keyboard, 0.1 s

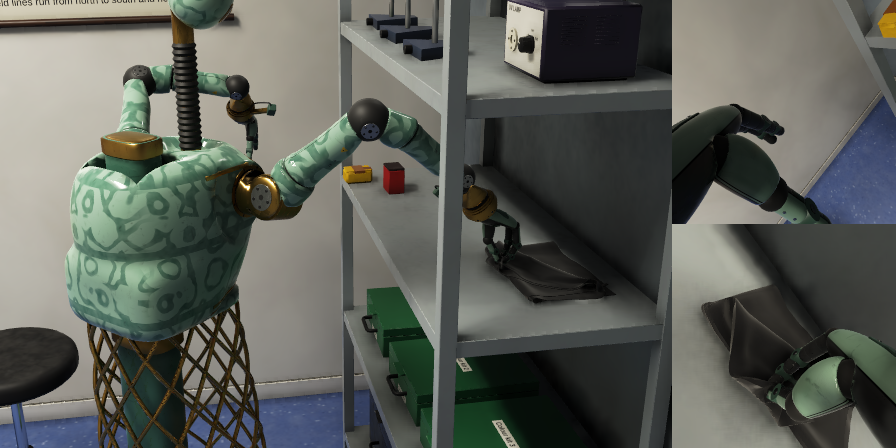R 305 629 1530, 1 100 1, 94 -2 35, 0, tips 13 37 102, 17 46 104, 4 46 104. L -212 547 2021, 0 100 0, -2 0 -100, 81, tips 13 10 103, 18 -89 104, 3 -89 105. Camera 665, 0 34 94, 100 1 0

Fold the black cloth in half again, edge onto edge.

R> d13 r11 w13 q3 l2
